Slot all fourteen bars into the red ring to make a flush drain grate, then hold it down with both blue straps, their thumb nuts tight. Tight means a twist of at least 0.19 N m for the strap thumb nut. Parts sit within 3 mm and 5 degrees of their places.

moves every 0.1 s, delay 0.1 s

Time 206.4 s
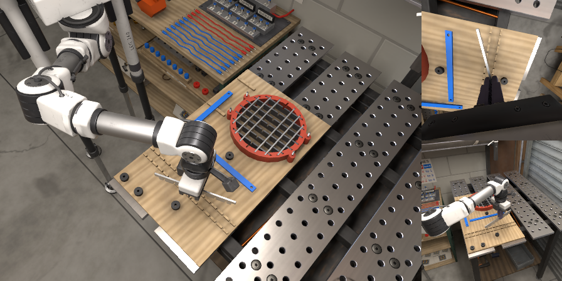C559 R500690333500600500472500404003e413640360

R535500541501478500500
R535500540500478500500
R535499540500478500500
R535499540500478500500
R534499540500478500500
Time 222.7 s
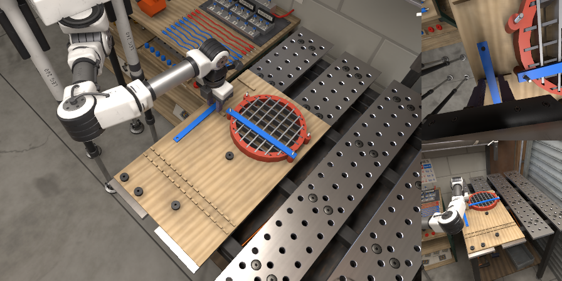C559 R506710410504600504572500430028e428654358

R500500500500500500472
hold
hold
hold
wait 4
R500490500498500502500
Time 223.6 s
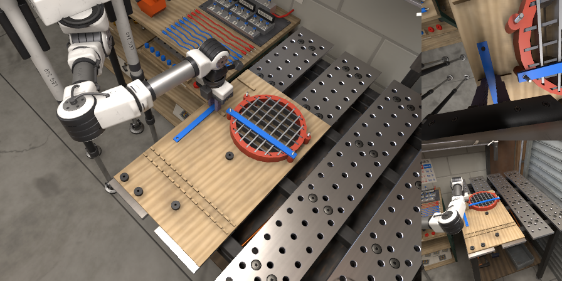C559 R506710410504600504572500430017e428654358

R500478499496501504500e509486505
R505465497497505503500
R512459495499510501500
R524465491500519500500
R535477488500527500500
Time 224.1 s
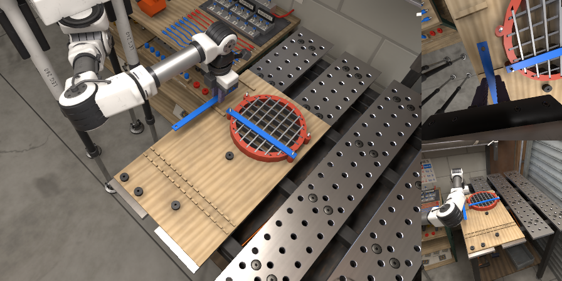C559 R511694408501600501560500420017e433644361

R541489485500531501500
R543495484499531500500
R544498484499532500500
R545499484499532499500
R545500484499532499500
